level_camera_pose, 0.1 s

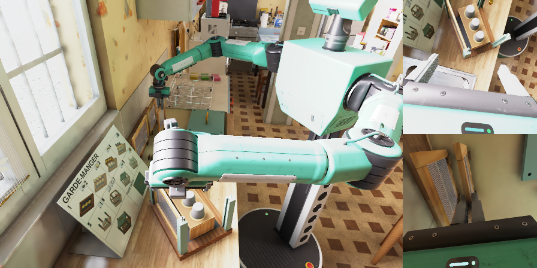R -206 680 1267, 1 100 1, 100 -1 -9, 7. L -33 433 418, -1 86 52, 100 -1 2, 110. Base. Camera 837, 2 56 83, 100 -4 0
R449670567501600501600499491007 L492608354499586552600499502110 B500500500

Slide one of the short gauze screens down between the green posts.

R448663567500600501600500491000
